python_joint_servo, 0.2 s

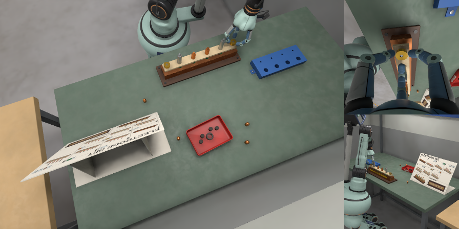R joints -57 1 116 -15 62 91, 208 285 105, 1 -10 -99, 90 -44 5, 35, tips 0 -25 147, 22 13 146, -22 12 146. Torso joints 166. Base. Camera 716 -91 760, -30 4 -95, 19 98 -2
arm.servo_j([-0.997, 0.023, 2.030, -0.255, 1.083, 1.581])
arm.gripper.move(0.035)
arm.move_thumb(0.000, -0.025, 0.147)
arm.move_index(0.022, 0.013, 0.146)
arm.move_middle(-0.022, 0.012, 0.146)
torso.move(0.166)
base.move(0.000, 0.000, 0.000)

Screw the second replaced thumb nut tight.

arm.servo_j([-0.995, 0.019, 2.034, -0.253, 1.076, 1.069])
